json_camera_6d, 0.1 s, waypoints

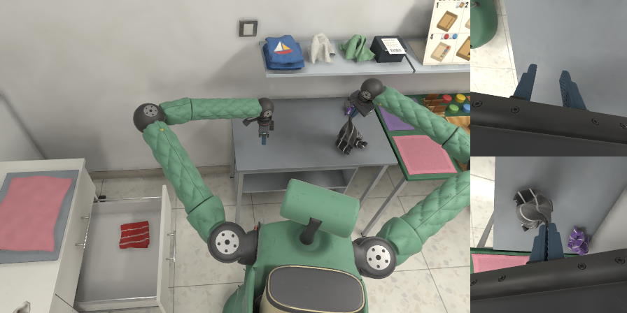R 549 -197 1607, -5 39 92, -57 -77 29, 2. L 140 -85 1671, 6 62 79, 9 -79 61, 37. Base. Camera 2120, 3 -61 -79
{"right": {"position": [0.549, -0.197, 1.607], "rotation": [-0.821, 0.510, -0.259, -0.569, -0.769, 0.291], "gripper": 0.002}, "left": {"position": [0.140, -0.085, 1.671], "rotation": [-0.994, -0.035, 0.100, 0.089, -0.787, 0.611], "gripper": 0.037}, "base": [0.000, 0.000, 0.000]}

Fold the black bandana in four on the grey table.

{"right": {"position": [0.492, -0.223, 1.524], "rotation": [-0.943, 0.290, -0.162, -0.328, -0.892, 0.312], "gripper": 0.002}, "left": {"position": [0.139, -0.085, 1.671], "rotation": [-0.994, -0.034, 0.105, 0.091, -0.785, 0.613], "gripper": 0.037}, "base": [0.000, 0.000, -0.001]}
